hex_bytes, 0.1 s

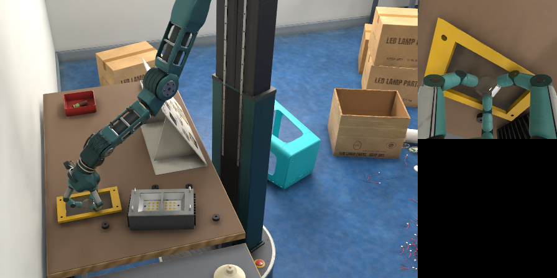R -392 1104 1160, 0 100 0, 96 0 28, 38, tips 0 -27 136, 23 14 136, -23 14 136. Base. Camera 1117, 0 58 81, 100 0 0

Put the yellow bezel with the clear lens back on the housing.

7FC8017F3800800800D85800800800800800800800800800800800800
